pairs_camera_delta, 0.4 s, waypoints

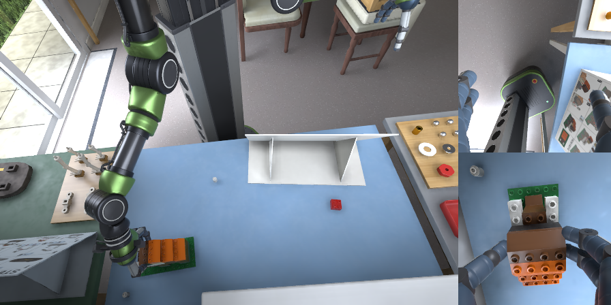R -252 298 724, 10 51 86, -15 -84 52, 57, tips 0 -36 144, 12 38 146, -12 38 146. L 516 -392 794, 10 51 86, 4 86 -51, 126, tips 0 75 145, 12 -74 147, -12 -74 147. Base. Camera 863, -10 -50 -86

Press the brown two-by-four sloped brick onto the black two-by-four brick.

R: position x=+1 y=+3 z=+10 rotation rx=-0.1 ry=-0.3 rz=-0.2 grip=-15 thumb thumb_x=+0 thumb_y=+28 thumb_z=-8 index index_x=+0 index_y=-26 index_z=-5 middle middle_x=+0 middle_y=-25 middle_z=-5 | L: position x=-1 y=+1 z=-1 rotation rx=+0.1 ry=+0.0 rz=+0.0 | base forward=+0 left=+1 turn_left=+0.0
